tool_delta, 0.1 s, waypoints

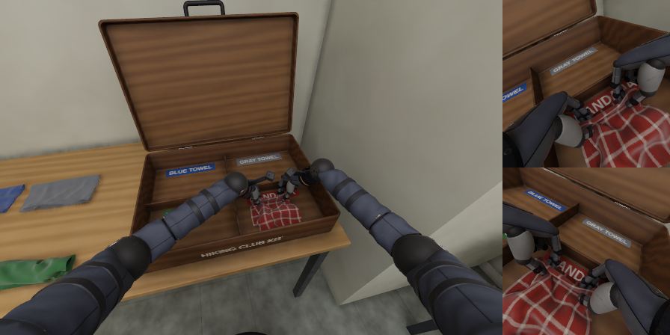R 123 652 487, -25 93 -27, -35 17 92, 4, tips 16 37 124, 24 56 126, 6 57 125, -10 41 60, -22 41 54. L 26 652 465, 33 93 -14, 7 -17 -98, 5, tips 15 -38 123, 24 -58 125, 6 -58 125, -10 -42 60, -22 -41 54. Base. Head 0 45. Camera 687, 0 71 71, 100 0 0

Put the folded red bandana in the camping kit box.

R500495500500500500524t499488500i500512500m500510500r500498504l501498505 L500505500500500500524t499511501i500491500m500487501r500501505l500501504 B500500500 E499500
